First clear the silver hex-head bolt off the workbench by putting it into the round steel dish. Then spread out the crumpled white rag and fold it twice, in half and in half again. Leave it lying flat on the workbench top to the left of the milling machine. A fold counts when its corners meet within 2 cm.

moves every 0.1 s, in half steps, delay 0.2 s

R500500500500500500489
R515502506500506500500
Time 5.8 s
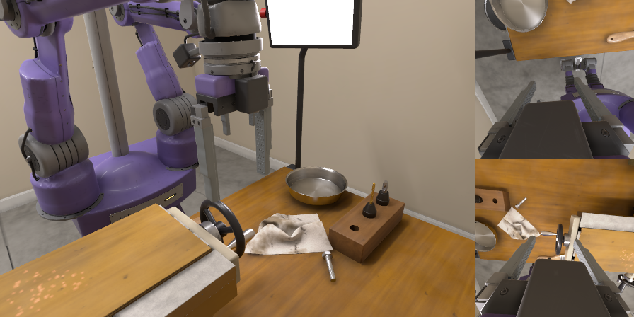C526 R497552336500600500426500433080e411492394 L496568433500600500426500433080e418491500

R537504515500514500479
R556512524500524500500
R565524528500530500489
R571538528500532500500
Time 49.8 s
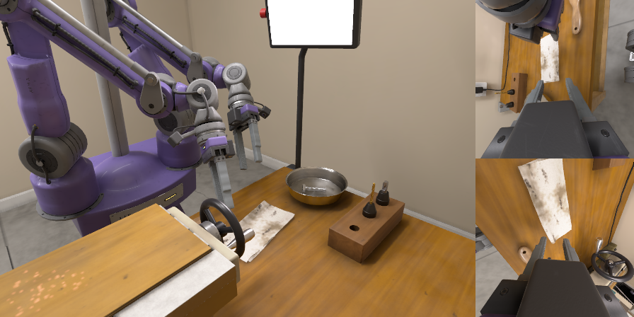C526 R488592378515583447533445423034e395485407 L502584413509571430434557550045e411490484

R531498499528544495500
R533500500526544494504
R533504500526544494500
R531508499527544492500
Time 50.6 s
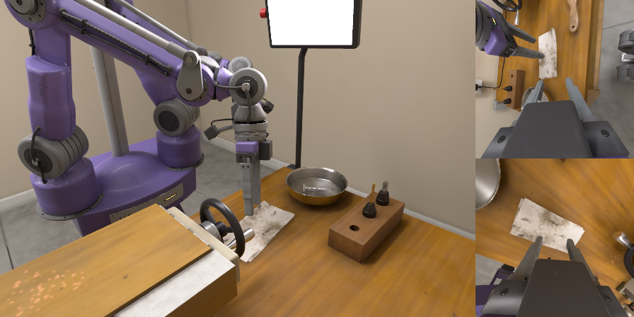C526 R502593379499598482467482407050e411489404 L504582415507573432432553551045e411491481

R502512500517528496500
R500504500507510498500
hold
hold
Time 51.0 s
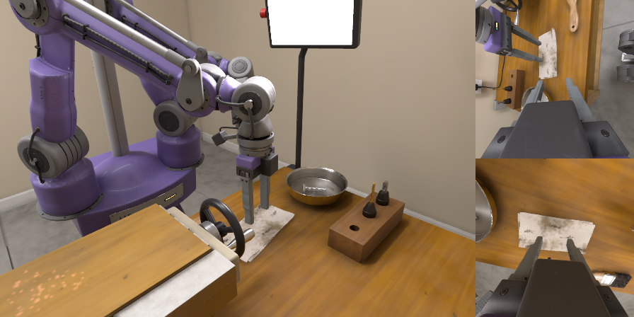C526 R504597378499600500441499419050e414491401 L504582415507573432432553551045e411491481

R500520500500504500500
R500540500500506500500
R500542498500508500500
R499532498500508500487
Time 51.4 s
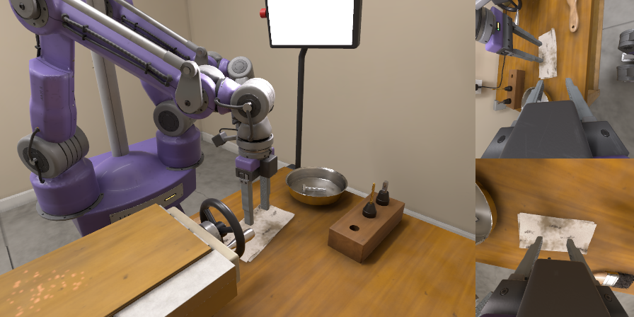C526 R504599379500600500439500421050e414491401 L503582415507573432433553551045e411491481

R498518500
R498504501498500500475
hold
R499500504500500500490
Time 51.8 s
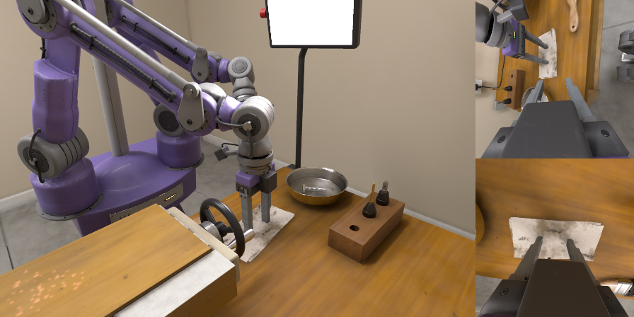C526 R504606378500600500435500424047e418493400 L504582415507573432432553551045e411491481

R497500503502500500490
R498500501500500500490
R498500501500500500492
R498500501500500500494
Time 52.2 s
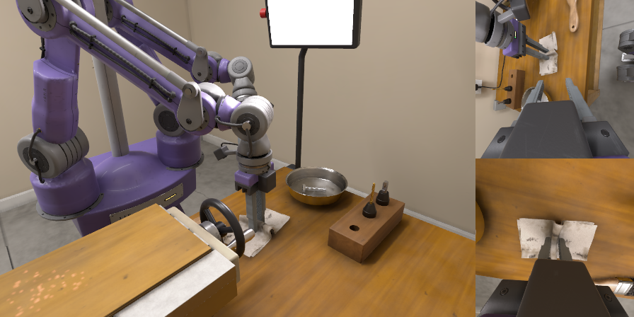C526 R503606379500600500436500424015e417493400 L504582415507573432432553551045e411491481

hold
R500500500
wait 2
R513470497505510495500
R528440495513522489500
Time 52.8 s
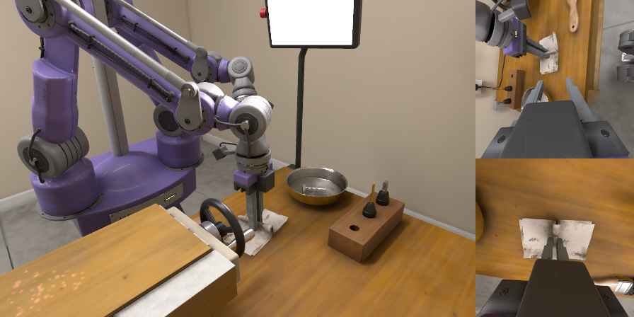C526 R503606379500600500436500424007e417492400 L504582415507573432432553551045e411491481

R539436493514534485500
R548444496512542484500
R556456497513546483500
R558466498511546482500
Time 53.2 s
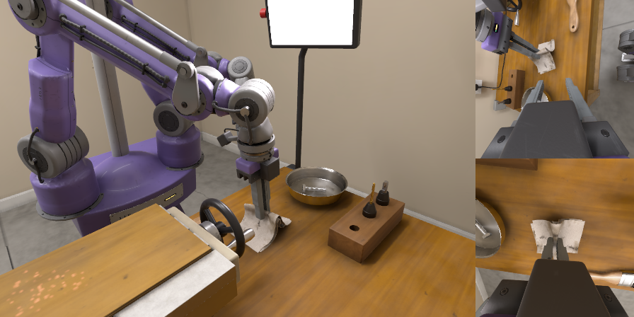C526 R508596378508599507425510435007e413491400 L503582415507573432433553551045e411491481

R554476497509546482500
R548486499507546481500
R535496498503548480500
R519502498503544480500
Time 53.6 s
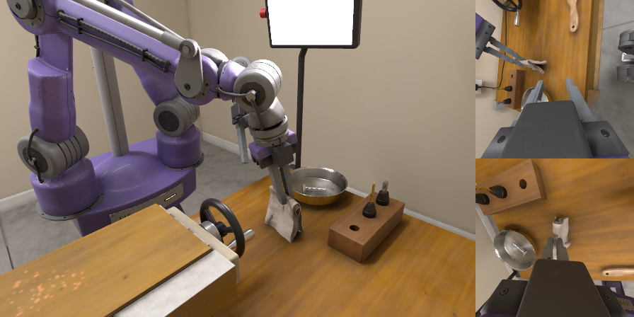C526 R522587377525596509408527471007e413491401 L504582415507573432432553551045e411491481

R494506499502526484500
R471508499501508488500
R459510498501500486500
R455512497499500485500
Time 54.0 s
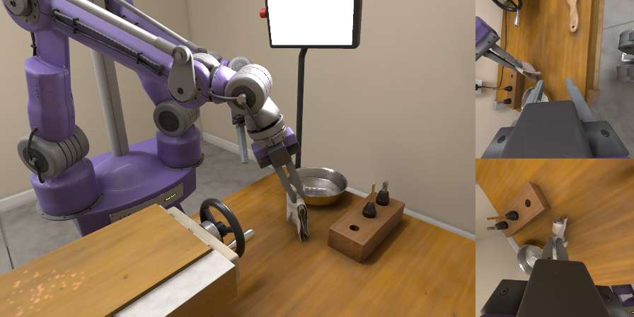C526 R524588377539592502408539495007e408488402 L504582415507573432432553551045e411491481

R453514497499500485500
R453516499500500484500
R453520499500500484500
R455522497502500482500
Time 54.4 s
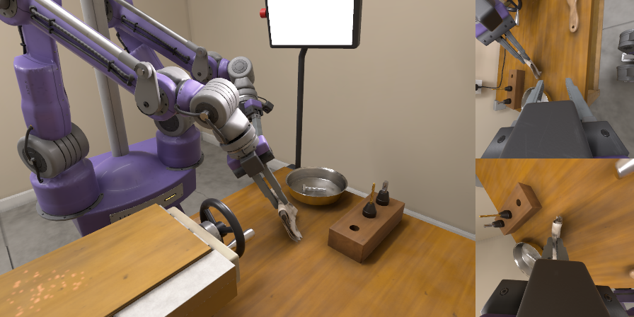C526 R515590377548588503413548495007e400486404 L503582415507573432432553551045e411491481

R459524498502500482500
R459526498500500484500
R463528499499498485500
R467528498501500488500
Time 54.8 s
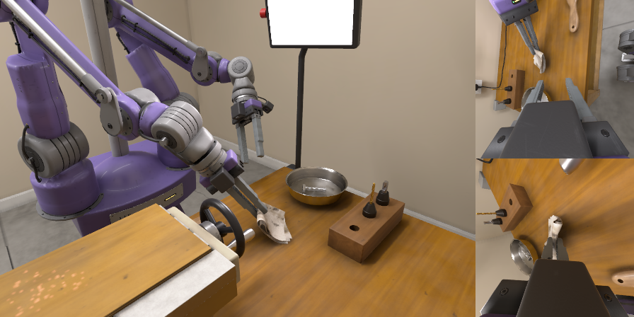C526 R505595376560580503420560496007e394485406 L503582415507573432432553551045e411491481

R472528497501500494500
R478524499500500498511
R488514499
R496506499500500502500
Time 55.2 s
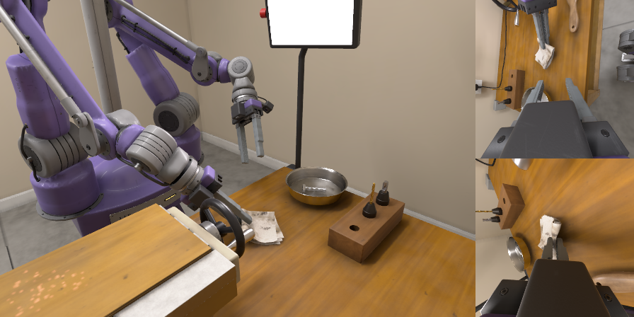C526 R497602376567574504426567496007e396485404 L504582415507573432432553551045e411491481

hold
R496500499
R484498498
R471494499
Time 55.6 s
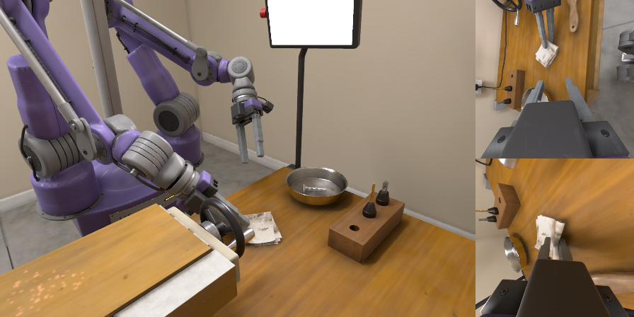C526 R496603376567574504426567496017e396485404 L503582415507573432433553551045e411491481

R467492500
R467486498
R472464497
R473442502500500500516
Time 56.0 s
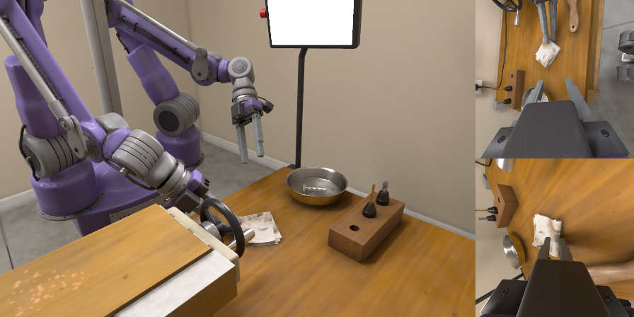C526 R490601375567574504426567496018e390484408 L503582415507573432433553551045e411491481

R460438511
R446444518500500500532
R446454518
R457464514
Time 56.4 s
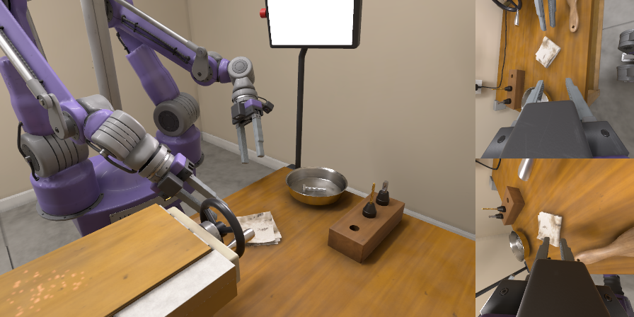C526 R482590377566575504425567496036e371483422 L504582415507573432432553551045e411490481

R477480509
R493494502
hold
hold
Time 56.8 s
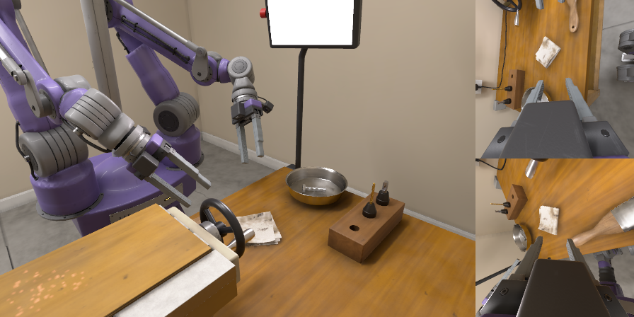C526 R474583379567575504426567496050e362486430 L503582415507573432433553551045e411491481

hold
hold
hold
hold
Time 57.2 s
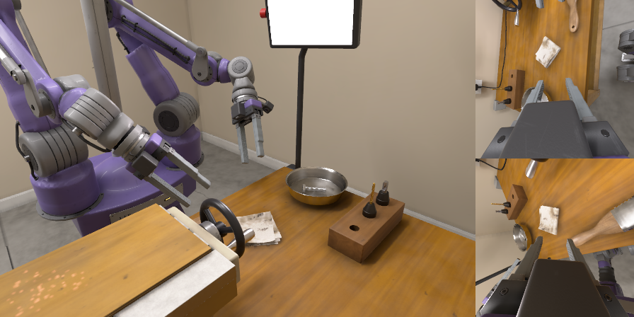C526 R474583379567574504426567496050e362486430 L503582415507573432433553551045e411491481

hold
hold
hold
hold
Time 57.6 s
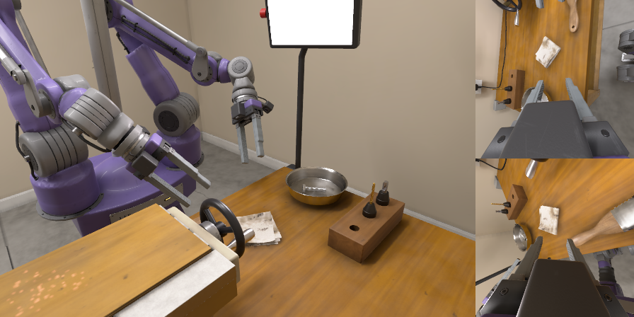C526 R474583379567574504426567496050e362486430 L504582415507573432432553551045e411491481

hold
hold
hold
hold
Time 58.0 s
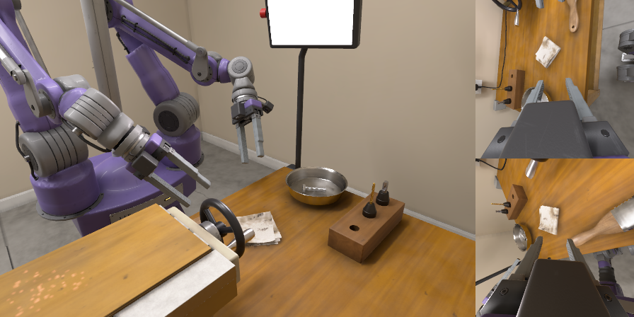C526 R474583379567574504426567496050e362486430 L503582415507573432433553551045e411491481

done
